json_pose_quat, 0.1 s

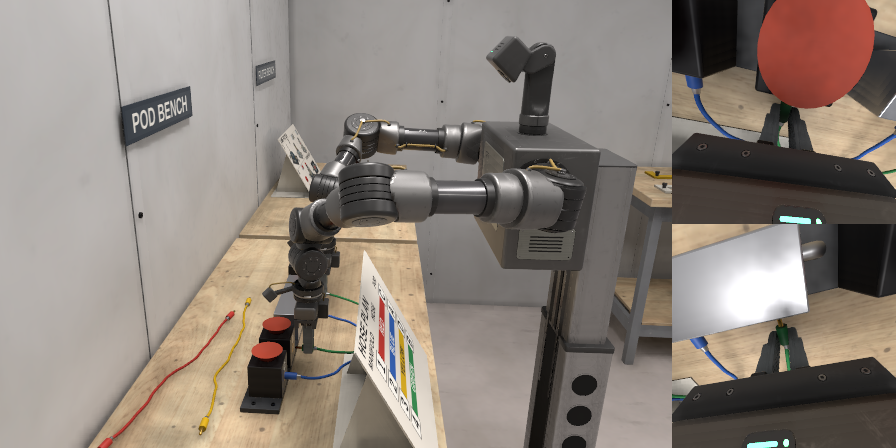R 542 -65 51, 0 0 -100, -3 -100 0, 13. L 552 219 53, 0 0 -100, -2 -100 0, 13. Base. Camera 429 1339 733, 5 -94 -33, -100 -6 0
{"right": {"position": [0.542, -0.065, 0.051], "rotation": [0.002, 1.000, -0.013, 0.001], "gripper": 0.013}, "left": {"position": [0.552, 0.219, 0.053], "rotation": [0.000, 1.000, -0.010, 0.001], "gripper": 0.013}, "base": [0.000, 0.000, 0.000]}

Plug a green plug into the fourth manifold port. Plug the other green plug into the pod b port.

{"right": {"position": [0.544, -0.067, 0.053], "gripper": 0.000}, "left": {"position": [0.553, 0.218, 0.051], "gripper": 0.000}}
